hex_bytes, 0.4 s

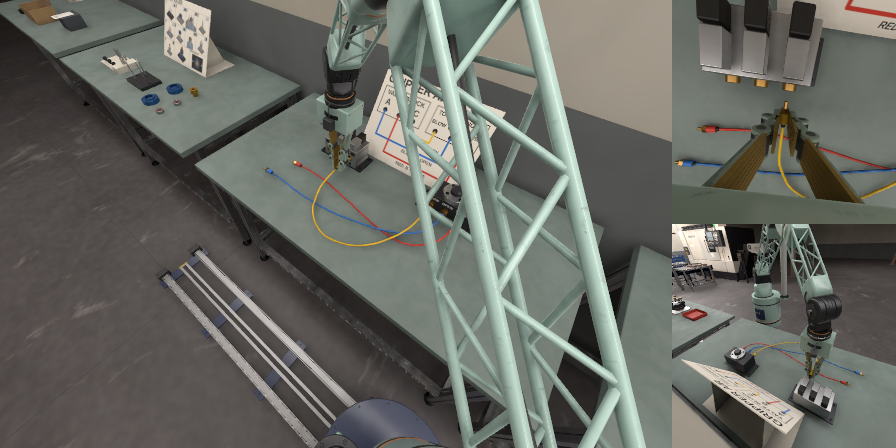R 10 667 740, -1 100 0, 77 0 -64, 14. Base. Camera 731, 0 82 58, 100 0 0

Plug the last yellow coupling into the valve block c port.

8268077FB800800800FFF800800800
